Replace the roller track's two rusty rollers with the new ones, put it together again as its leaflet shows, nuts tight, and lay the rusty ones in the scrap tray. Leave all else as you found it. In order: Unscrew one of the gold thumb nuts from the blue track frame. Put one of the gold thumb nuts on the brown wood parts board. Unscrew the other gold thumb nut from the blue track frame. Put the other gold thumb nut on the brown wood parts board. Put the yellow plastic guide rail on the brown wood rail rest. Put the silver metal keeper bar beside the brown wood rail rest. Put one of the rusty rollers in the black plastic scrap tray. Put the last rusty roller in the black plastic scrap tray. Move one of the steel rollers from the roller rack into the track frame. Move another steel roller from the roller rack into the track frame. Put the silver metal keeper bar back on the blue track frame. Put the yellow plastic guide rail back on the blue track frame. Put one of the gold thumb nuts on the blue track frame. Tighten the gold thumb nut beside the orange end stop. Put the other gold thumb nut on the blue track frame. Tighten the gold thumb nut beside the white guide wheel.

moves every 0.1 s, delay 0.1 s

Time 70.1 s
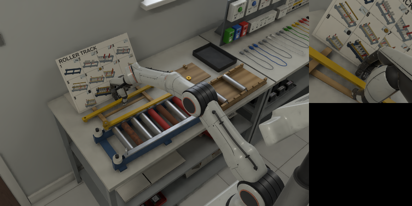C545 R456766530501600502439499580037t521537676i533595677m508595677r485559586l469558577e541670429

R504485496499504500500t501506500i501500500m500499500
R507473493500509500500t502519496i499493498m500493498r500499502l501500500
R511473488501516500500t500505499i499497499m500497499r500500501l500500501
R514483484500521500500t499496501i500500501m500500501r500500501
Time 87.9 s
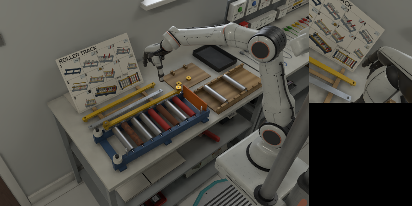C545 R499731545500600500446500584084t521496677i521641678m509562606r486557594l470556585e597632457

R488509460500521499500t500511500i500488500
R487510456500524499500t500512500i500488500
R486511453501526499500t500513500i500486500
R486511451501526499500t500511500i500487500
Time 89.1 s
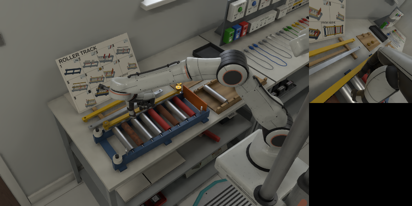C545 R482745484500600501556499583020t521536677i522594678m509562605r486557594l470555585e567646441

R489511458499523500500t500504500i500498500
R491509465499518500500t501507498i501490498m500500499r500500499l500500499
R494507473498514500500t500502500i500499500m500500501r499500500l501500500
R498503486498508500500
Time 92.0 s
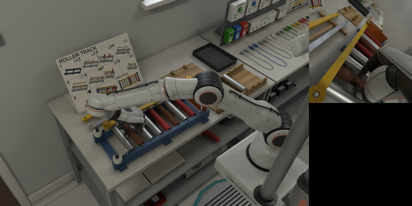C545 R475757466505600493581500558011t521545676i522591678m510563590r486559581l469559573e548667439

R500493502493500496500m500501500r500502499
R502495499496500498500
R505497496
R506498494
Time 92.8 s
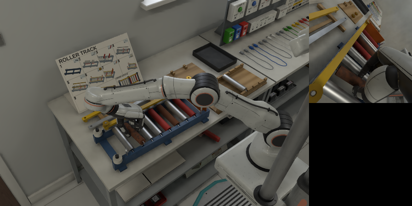C545 R477754464511598484581500558011t521545676i522591678m510564589r486561579l469559572e547669441

R504488496
R504482497502500501500
R504479497503500502500
R504485497
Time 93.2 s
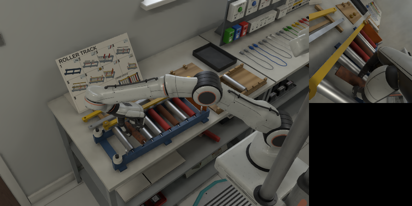C545 R478749462511598485581500558011t521545676i522591678m510564589r486561579l469559572e549666440

R502494499501500500500
hold
hold
R512491510
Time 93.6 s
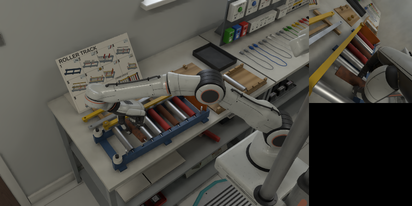C545 R478746461510599487581500558011t521545676i522591678m510564589r486561579l469559572e550664439

R523484520501499501500
R533477530
R539476536
R544478544501500500500
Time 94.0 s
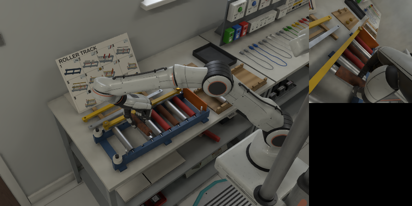C545 R486741469509599488581500559011t521545676i522591678m510564589r486561579l469559572e558655441

R545484546502500500500
R545489548502500500500
R544493548502500500500
R544496550
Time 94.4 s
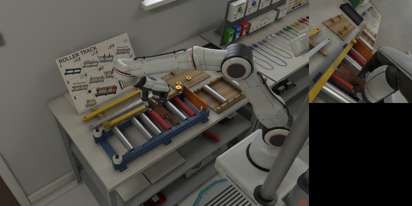C545 R505734489507599489580501559011t521545676i522591678m510564589r486561579l469559572e573642447

R544498550502500500500
R545497550
R544496548503500500500
R543497549
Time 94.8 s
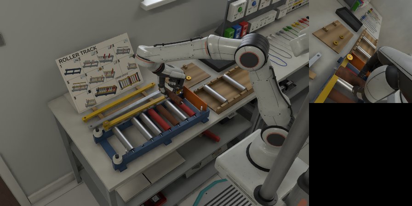C545 R523733510505599490580502559011t521545676i522591678m510564589r486561579l469559572e585636452

R542498548503500500500
R542498551
R541498551503500500500
R539500553
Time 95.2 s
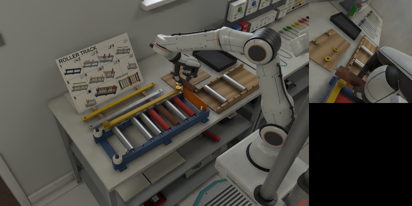C545 R541733532504600492580501560011t521545676i522591678m510564589r486561579l469559572e593633456

R538500553503499500500
R537499553
R538498555503500500500
R535499554503500501500
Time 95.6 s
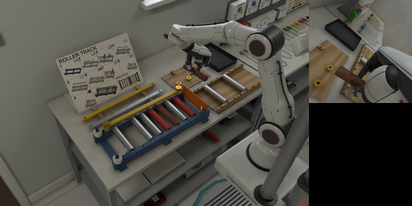C545 R557733555504600493580501560011t521545676i522591678m510564589r486561579l469559572e597634463

R534501554
R534504555503500500500
R533508555503500500500
R531511554503500501500
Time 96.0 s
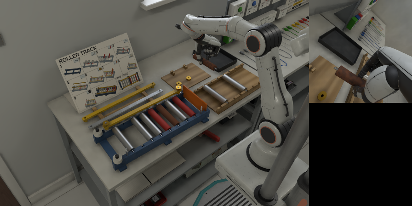C545 R572735578503600495580501560011t521545676i522591678m510564589r486561579l469559572e599639474

R529515554503499501500
R529518556
R527519554503500501500
R528520554504500501500
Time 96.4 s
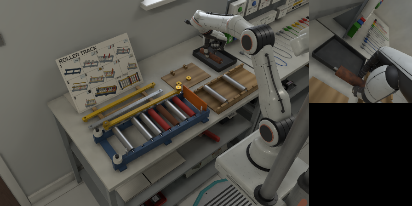C545 R585741602502600496579501561011t521545676i522591678m510564589r486561579l469559572e600648489

R528521553
R527520551
R525518548503500501500
R520514539
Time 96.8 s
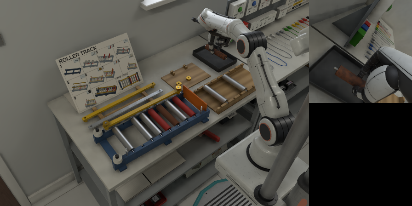C545 R597751625501600497579501561011t521545676i522591678m510564589r486561579l469559572e602665505

R514509529
R507504515503500500500
R502500505
hold
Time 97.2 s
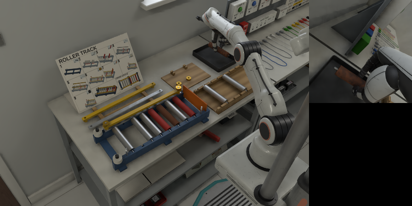C545 R603756638500600498579501561011t521545676i522591678m510564589r486561579l469559572e604681514

hold
R500499499
hold
hold
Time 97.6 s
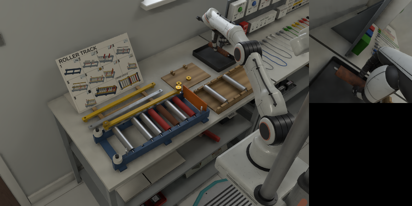C545 R603756638500600500579500561011t521545676i522591678m510564589r486561579l469559572e604680514

R499498498
hold
hold
hold
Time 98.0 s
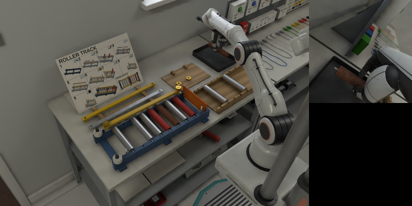C545 R603756638500600500579500561011t521545676i522591678m510564589r486561579l469559572e604680513

R500505500
R500513501
R500518501500499499500
R500516501
R500512500
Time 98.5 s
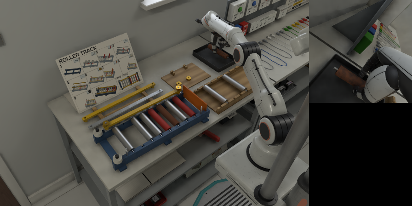C545 R603761639500600500579500562011t521545676i522591678m510564589r486561579l469559572e604682514

R500507500
R500503499
R500502499t502521493i503479493
Rt501507498i501493498
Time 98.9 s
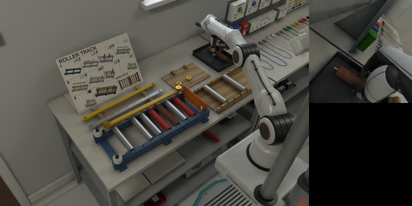C545 R603765639501600500579500562011t521545676i522591678m510564589r486561579l469559572e604685515

R501500499t500499500i500501500
Rt500499500i500501500
Rt500498500i500501500
Rt500498500i500502500
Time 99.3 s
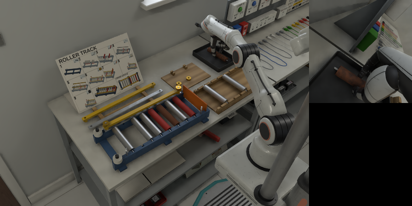C545 R603766639501600500579500562014t521543676i521593678m510564589r486561579l469559572e604685515

hold
Rt500499500i500501500m500500501r500500501l500500501
Rt500498500i500499500m500501504r500499502l500499502
Rm500500503r500499502
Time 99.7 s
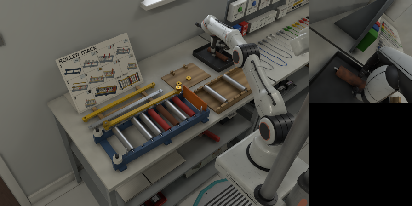C545 R603766639501600500579500562017t521541676i521595678m510564589r486561580l469559572e604685515

R500496498t500499500m500500503r500499502l500499502
R499484498m500499502r500499503l501500502
R497473494m499498513r500497512l502497511
R490471482t501507499i501492498m499498511r500498510l502498509
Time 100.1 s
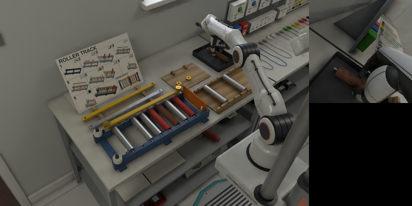C545 R603764639500600500579500562018t521540676i521594678m510564593r486560583l468558575e604684515

R483476469t500502500i500497500m499499509r500499508l501499507
R477477460t501508498i501491498m500500501r500500501l500500501
R474474453499501500500t500498501i499502501m500500502r500500501l500500501
R471474449499501500500
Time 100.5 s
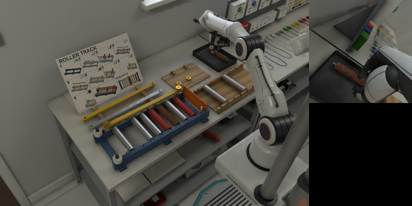C545 R596753628500600501579499562010t522544676i522589678m509561604r486557593l470556584e602667506

R469477446
R469481445
R468484444
R468488444498501500500
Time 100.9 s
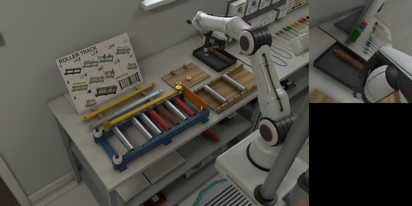C545 R583743606500600502579499561013t521542677i522591678m509562606r486557594l470556585e599649489

R468493445
R467496445
R466497445
R466498444
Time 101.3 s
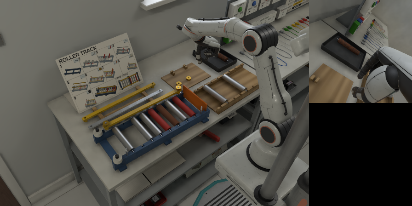C545 R569740582500600502580499560013t521542677i522591678m509562606r486557594l470556585e597640475

R467499445
R468500447498501500500
R468501446
R468501445
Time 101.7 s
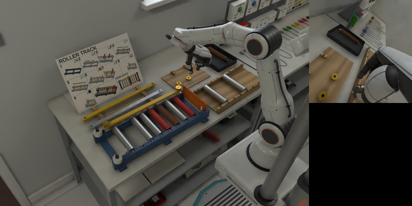C545 R555739558500600502580499560013t521542677i522591678m509562606r486557594l470556585e596635464

R468500442
R468499443
R468499444
R468502445
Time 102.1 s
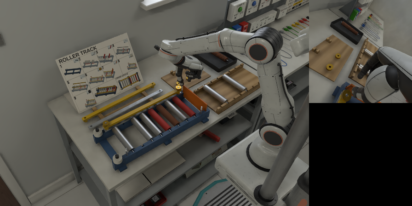C545 R541739534501600502580499560013t521542677i522591678m509562606r486557594l470556585e594633455

R468507446498501501500
R470513448
R471517449
R476518456499500500500
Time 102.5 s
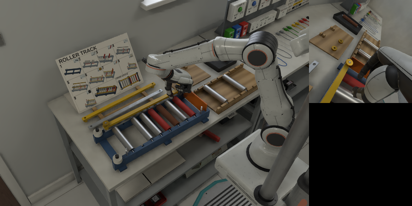C545 R527742511500600501581499559013t521542677i522591678m509562606r486557594l470556585e588634449

R483516468
R489512480
R496505492
hold
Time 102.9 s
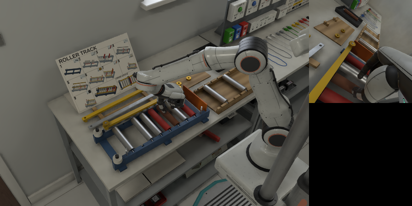C545 R519749496501600502581498559013t521542677i522591678m509562606r486557594l470556585e582637446

hold
hold
R500513500
R500525499
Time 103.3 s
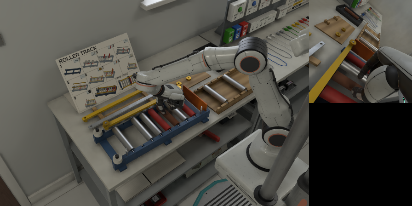C545 R519749496501600501581499559013t521542677i522591678m509562606r486557594l470556585e582637446

R500522499
R501511500
R501505500
R501503499t500505499i500494499m500500499
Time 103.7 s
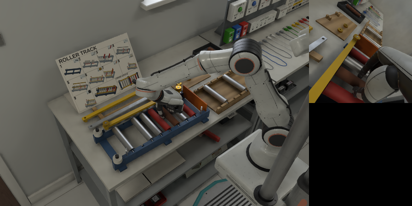C545 R518758496501600501581499559013t521543677i521592679m509562606r486557594l470556585e578639447

R500502499t501515496i502484495m500500496r500500497l500500497
Rt502525492i504474491m500499495r500500496l501500496
Rt503528490i505470489m500500495r500500496l501501496
R501501500t503528491i505471490m500500495r500500496l501501496
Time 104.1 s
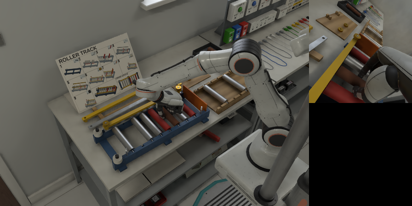C545 R518758496501600501581499559011t521544676i521591678m509562603r486557591l470556582e578639447

Rm500500495r500500496l501501496
Rm500500496r500501496
Rm500500496r500501496l500501497
Rm500500496r499501496l500501497
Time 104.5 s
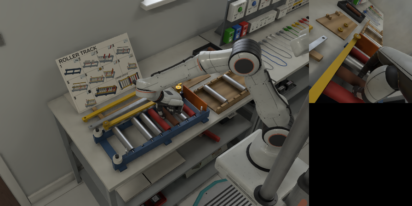C545 R518758496501600501581499559010t521545676i522591678m509562597r486557586l470557577e578639447

R501500500499500500500m500500496r499501496l500501497
R500497501497500498500m500501496r499501497l500501497
R499494502494500496500
R499491503493500495500m500502498r500502498l500501499
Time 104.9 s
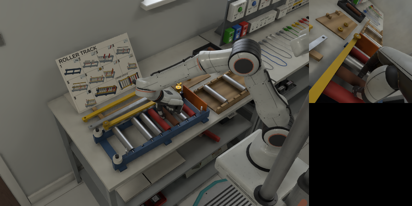C545 R518758496502600499581499559011t522544676i522591678m509562592r486559581l470558574e577640448

R499490503492500495500
R499492502492500495500
R500493501494500496500
R502495499497500498500
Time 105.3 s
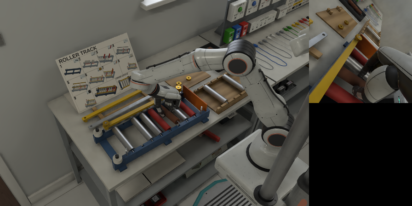C545 R517755496510599487581500559011t522545676i522591678m510564590r486560580l469559572e574642451

R504497496499500499500
R505498495
R505498495
R505497495
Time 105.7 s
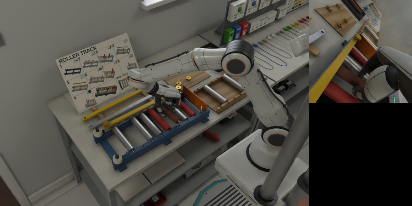C545 R518754495512598484581500559011t522544676i522591678m510564589r486560580l469559572e573643451

R504497496
R504493497
R503488497
R503482496502500502500
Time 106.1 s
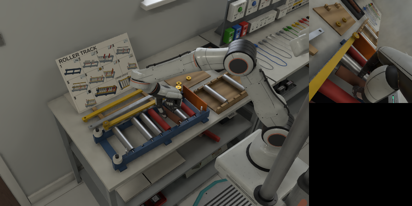C545 R520753493512598484581500559011t522544676i522591678m510564589r486560580l469559572e575641450

R503480496503500503500
R503486497
R501494499501500500500
hold
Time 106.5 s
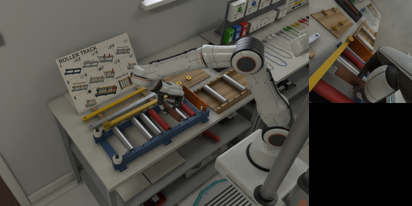C545 R520746492509599487581500559011t522544676i522591678m510564589r486560580l469559572e580638448

R501499500
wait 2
R502499500
hold
R502498500
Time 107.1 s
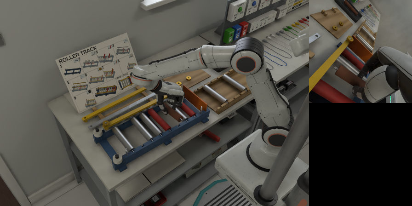C545 R520746492510599487581500559011t522544676i522591678m510564589r486560580l469559572e579638448

R502498500
hold
hold
R509487508
R518475517501500501500
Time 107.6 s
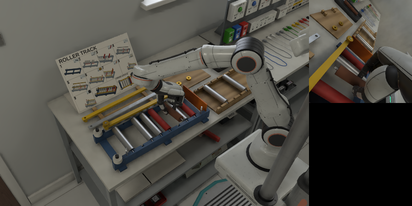C545 R521746492510599487581500559011t522544676i522591678m510564589r486560580l469559572e580638448

R527467528
R531468536501500501500
R535474544502499501500
R537482548
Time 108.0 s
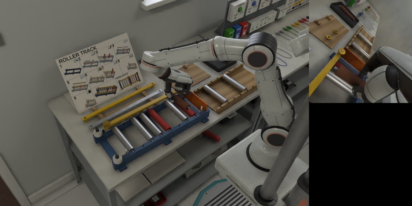C545 R531734503508599488581501559011t522544676i522590678m510564589r486560580l469559572e590633448

R538490552502500500500
R539495554503500500500
R538498555503499500500
R536498555503499501500
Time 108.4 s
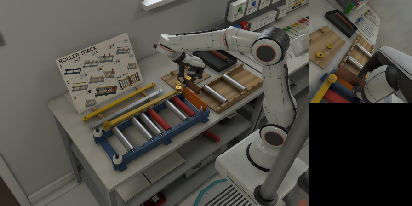C545 R546729525506599490580501559011t522544676i522590678m510564589r486560580l469559572e598631451

R534499555503500501500
R533499555504500501500
R533500556504499500500
R533500557504499500500
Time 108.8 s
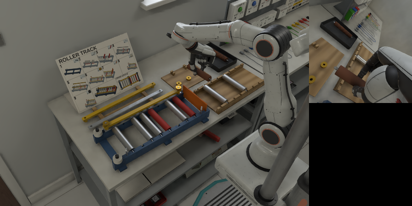C545 R561729549504600492580501560011t522544676i522590678m510564589r486560580l469559572e601631458

R532501559504499501500
R529503559
R526508559503500501500
R523513558504500501500
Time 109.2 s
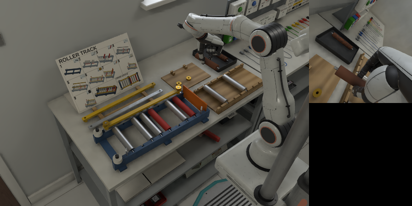C545 R574730574503600494579501561011t522544676i522590678m510564589r486560580l469559572e601636470

R521519558
R519523557503499501500
R517527556503499501500
R517528555504499501500
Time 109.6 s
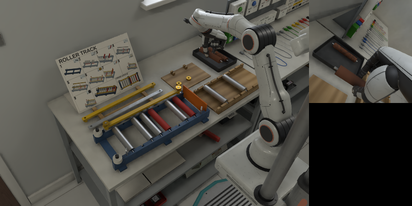C545 R583739599502600496579501561011t522544676i522590678m510564589r486560580l469559572e600646486

R517528552
R516526549504500501500
R512521539
R508515527
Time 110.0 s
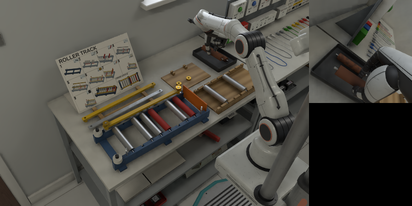C545 R590751622501600498579501562011t522544676i522590678m510564589r486560580l469559572e600664503

R504506514
R501501505
hold
hold
